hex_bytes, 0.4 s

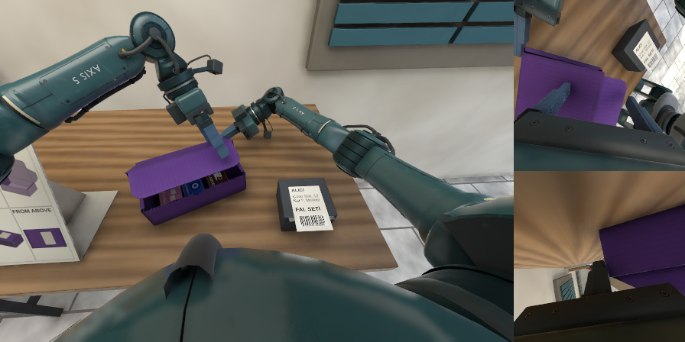R -117 387 478, -83 47 -30, 33 0 -94, 0. L -93 279 326, 37 91 -18, 44 -35 -83, 101. Base. Head -14 49. Camera 1230, 0 75 66, 100 0 0

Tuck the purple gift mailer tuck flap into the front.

800800800800800800FFF80A8A4881A0857383F041800800800800800
